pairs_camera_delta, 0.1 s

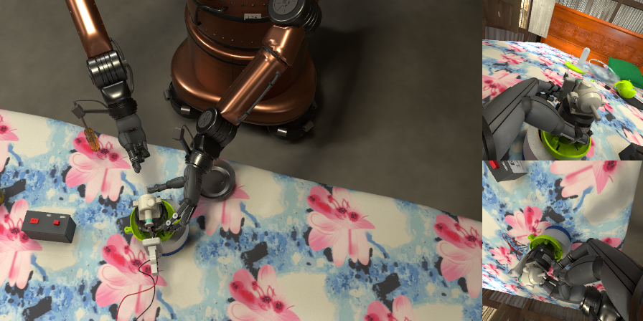R -224 15 1216, 31 88 -37, 10 35 93, 0, tips 10 35 104, 14 41 105, 5 38 53, -8 36 47. L -174 103 1214, -86 50 13, -41 -81 41, 81, tips 12 8 104, 18 -87 105, 3 -86 105, -11 -87 102. Camera 1273, 1 -45 -89

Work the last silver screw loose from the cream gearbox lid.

R: thumb thumb_x=+4 thumb_y=+9 thumb_z=-3 index index_x=+2 index_y=-10 index_z=-4 middle middle_x=+0 middle_y=+0 middle_z=+0 ring ring_x=+0 ring_y=-1 ring_z=+0 | L: position x=-10 y=+7 z=+2 rotation rx=+0.0 ry=+0.0 rz=-0.1 thumb thumb_x=+0 thumb_y=+0 thumb_z=+0 index index_x=+0 index_y=+0 index_z=+0 middle middle_x=+0 middle_y=-1 middle_z=+0 ring ring_x=+0 ring_y=+0 ring_z=+0
